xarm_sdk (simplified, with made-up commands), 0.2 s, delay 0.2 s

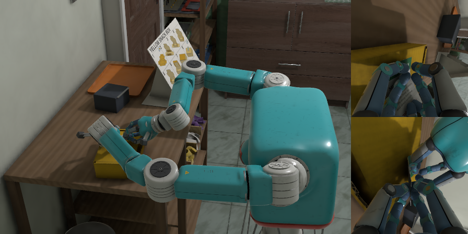R 569 -55 93, 86 -12 -49, 30 -67 68, 0, tips 0 -5 123, 6 0 123, 0 6 123, -6 0 123. L 632 -52 80, 16 -76 -63, 79 -29 55, 7, tips 0 14 123, 10 0 122, 0 -7 120, -14 0 123. Base. Camera 158 1238 953, 15 -85 -51, -99 -17 -2
right.set_servo_cartesian([568.8, -54.8, 92.8, 125.9, -32.4, 60.7])
right.set_gripper_position(0)
right.move_thumb(0.0, -5.0, 122.6)
right.move_index(6.4, 0.0, 122.6)
right.move_middle(0.0, 6.3, 122.8)
right.move_ring(-6.0, 0.0, 122.7)
left.set_servo_cartesian([631.9, -52.3, 79.6, 139.2, 33.1, 44.6])
left.set_gripper_position(46)
left.move_thumb(0.0, 13.6, 123.2)
left.move_index(10.4, 0.0, 121.6)
left.move_middle(0.0, -6.6, 120.0)
left.move_ring(-13.6, 0.0, 122.8)
base.move(0.0, 0.0, 0.0)

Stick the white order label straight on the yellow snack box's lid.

right.set_servo_cartesian([569.1, -54.7, 94.1, 125.8, -32.6, 60.7])
right.move_thumb(0.0, 8.2, 113.4)
right.move_index(-7.3, -1.5, 113.5)
right.move_middle(-0.5, -8.3, 113.2)
right.move_ring(9.6, 0.0, 111.7)
left.set_servo_cartesian([629.8, -53.2, 68.2, 139.9, 33.3, 44.8])
left.set_gripper_position(149)
left.move_thumb(0.0, 13.8, 122.4)
left.move_index(16.7, 0.0, 124.4)
left.move_middle(0.0, -22.6, 126.0)
left.move_ring(-13.9, 0.0, 122.9)
